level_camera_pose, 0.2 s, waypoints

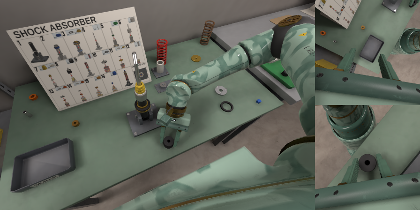R 42 511 168, -14 83 -54, -96 1 27, 42. L -440 180 131, 27 94 23, 64 1 -77, 56. Camera 544, 0 84 55, 100 0 0
R511628292486583446404501527042 L390545283527594523564501423056

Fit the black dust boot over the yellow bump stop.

R511628292486583445404501527039
